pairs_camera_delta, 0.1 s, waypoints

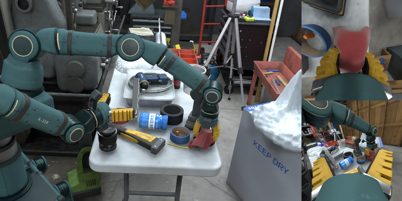R -96 12 999, 72 -36 60, 70 39 -60, 87. L 219 139 1203, -4 86 51, 94 20 -26, 41. Camera 772, 4 -86 -51

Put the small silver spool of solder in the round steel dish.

R: position x=+0 y=+0 z=+0 rotation rx=+0.1 ry=-0.1 rz=+0.0 | L: position x=-2 y=+4 z=+7 rotation rx=-0.1 ry=+0.8 rz=+0.4 grip=-10
